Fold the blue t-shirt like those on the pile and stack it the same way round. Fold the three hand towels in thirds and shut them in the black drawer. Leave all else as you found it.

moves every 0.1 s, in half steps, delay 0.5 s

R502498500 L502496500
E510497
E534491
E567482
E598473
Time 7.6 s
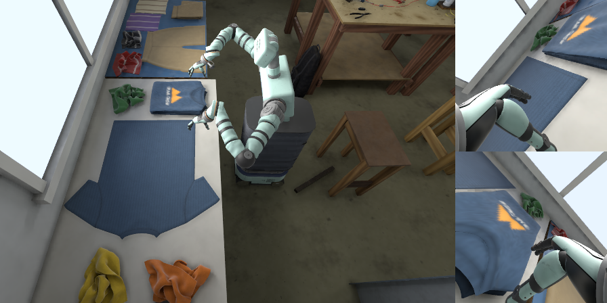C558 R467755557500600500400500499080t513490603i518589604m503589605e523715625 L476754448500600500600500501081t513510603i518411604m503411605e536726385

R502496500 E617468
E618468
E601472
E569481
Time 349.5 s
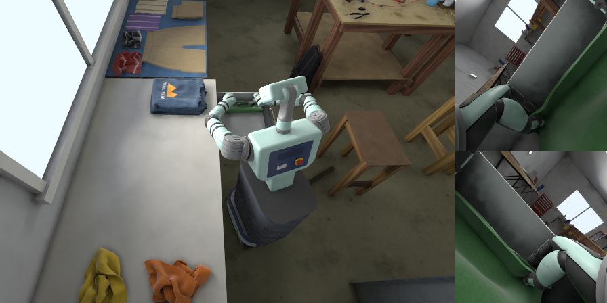C558 R570812560499598520494480598002t503524604i518536603m503542607e640751507 L517811557489597520504520402001t517474605i518459605m503462606e494755459

hold
Rt513539482i496480487
Rt512534486i498486491m501489492 Lt500467485i497519490m501508494
Rt510517496i500502499m500501496 Lt497484494i499500499m500494499
Rt509502500i500516502m500512500 Lt496500498i500488500m500486500
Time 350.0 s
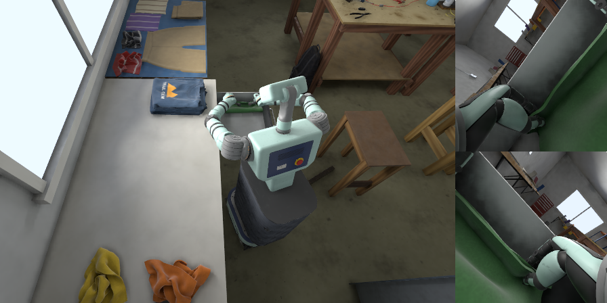C558 R570812559499598520494480598002t503524604i518536603m503542607e640751507 L517811556489597520504520402001t517474605i518459605m503462606e494755459

Rt509498501i500517501m499511499 L499498497t496504499i500486500m499485499
Rt510497501i499514500m500510498 Lt495505500i500488499m500485500
Rt507497500m499511498 Lt495505500m499485500
Rt505498500i500501500m499512500 Lt496504500i500499500m499482502
Rt504498500m499514501 Lt497504500m499480503
Rm500516502 Li500502500m499478503
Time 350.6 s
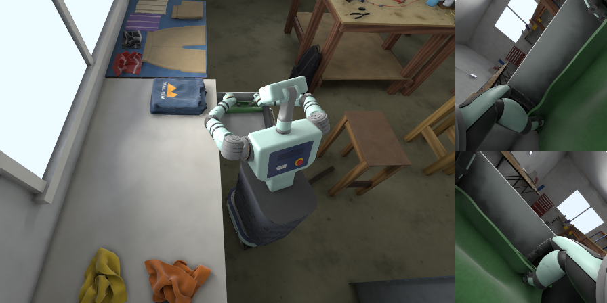C558 R570812558499598520494480598012t508525604i518551605m504549606e641751507 L517811556489597520504520402009t516473604i518449606m504456604e494756458

Rt501499500i500499500m500517502 Lt499503501m499476503
Rm500518503 Lt500503501m499475503
Rt500499501m499519503 Lm499473503
Rt499498501m499519503 Lt501503501m498472503
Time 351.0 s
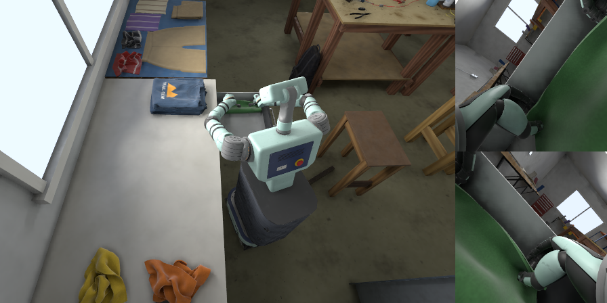C558 R570812558498598520494480598017t514523604i517557605m504548603e641751507 L517812555489597520504521402015t512476604i518443605m504455602e494756458

Rm499520502 Lm498471503
Rt498498501m500520502 Lm498471502
R502486514m500520502 L499484513t502504501m498470501
R502470514498498499500m500520502 L497468512496502500500m498470501
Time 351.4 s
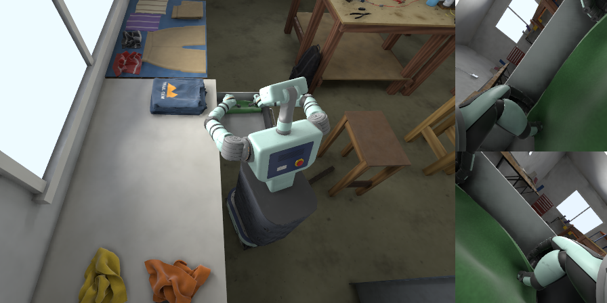C558 R570813558498598520495480598017t515523604i518556605m504551603e640752507 L517812555489597521504521402016t511477604i518444605m504452602e494757458

R501456512t498498500m500520501 L497454512t502504501
R499446511t499500500m500520501 L499444513
R502444510 L501438512494500499500t500498500
R502442505496498498500t500501499 L502434510492500498500
R504442500495498497500e506462511 L501434507492502498500
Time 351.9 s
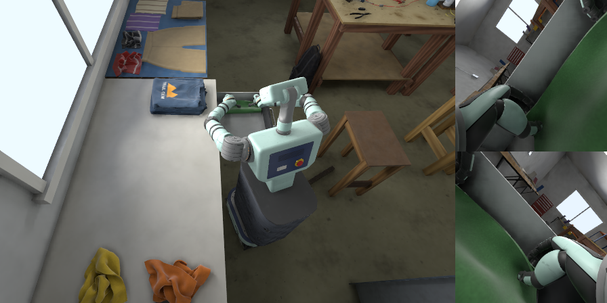C558 R570811557498598520494479598019t514523605i518556605m503554605e641751507 L517811554489597521504522402019t512477604i518444605m504448604e492756457

R502444490492500498500m500510500 L502442496489502499500
R500440480492500498500m500505500 L503442484489500499500m500483500
R501436470494500499500m500489500 L503438470492500498500e476468500
R502434466494500499500m500485499 L502434463494500499500m501517501
